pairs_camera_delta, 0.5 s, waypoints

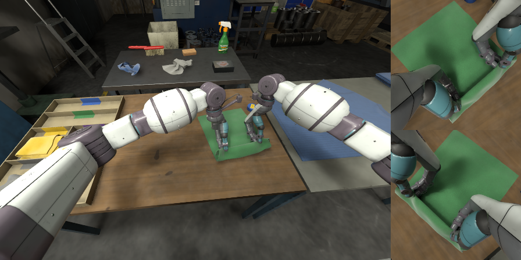R 298 45 699, 21 98 -2, -35 9 93, 0, tips 24 49 152, 30 69 154, 6 67 153. L 135 78 671, 21 98 -2, -5 -1 -100, 1, tips 23 -49 152, 28 -71 154, 6 -69 153. Base. Head -6 50. Camera 1407, 0 -64 -77

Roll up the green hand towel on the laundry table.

R: position x=-8 y=-19 z=+18 rotation rx=-2.0 ry=+0.3 rz=-0.6 thumb thumb_x=+1 thumb_y=+24 thumb_z=-10 index index_x=-1 index_y=-17 index_z=-7 middle middle_x=+1 middle_y=-5 middle_z=-3 | L: position x=-8 y=-19 z=+20 rotation rx=-1.7 ry=+0.3 rz=-0.4 grip=-1 thumb thumb_x=+2 thumb_y=-24 thumb_z=-10 index index_x=+0 index_y=+18 index_z=-7 middle middle_x=+0 middle_y=+7 middle_z=-3 | base forward=+0 left=+0 turn_left=+0.0
